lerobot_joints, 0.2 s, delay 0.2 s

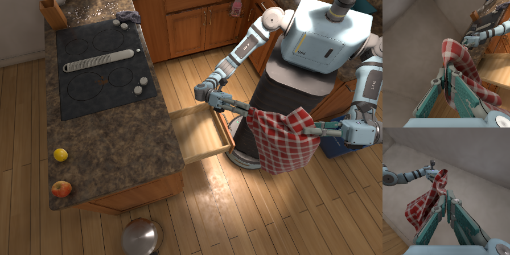R joints 30 25 82 133 -69 71, 488 -162 1324, 26 86 43, 70 -48 53, 2. L joints 64 6 86 74 -95 106, 524 34 1404, 29 -93 -25, -72 -4 -69, 3. Torso joints 503. Camera 923 -159 1970, -39 -20 -90, -45 89 0
{"right_j1.pos": 30.3, "right_j2.pos": 24.9, "right_j3.pos": 82.4, "right_j4.pos": 132.7, "right_j5.pos": -68.7, "right_j6.pos": 70.7, "right_grip.pos": 1, "left_j1.pos": 64.3, "left_j2.pos": 6.1, "left_j3.pos": 85.6, "left_j4.pos": 74.1, "left_j5.pos": -94.6, "left_j6.pos": 105.7, "left_grip.pos": 3, "t1.pos": 502.6}

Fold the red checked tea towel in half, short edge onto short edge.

{"right_j1.pos": 25.7, "right_j2.pos": 22.6, "right_j3.pos": 85.8, "right_j4.pos": 134.1, "right_j5.pos": -64.0, "right_j6.pos": 50.7, "right_grip.pos": 0, "left_j1.pos": 65.4, "left_j2.pos": 4.7, "left_j3.pos": 87.4, "left_j4.pos": 69.1, "left_j5.pos": -94.8, "left_j6.pos": 105.4, "left_grip.pos": 0, "t1.pos": 502.7}
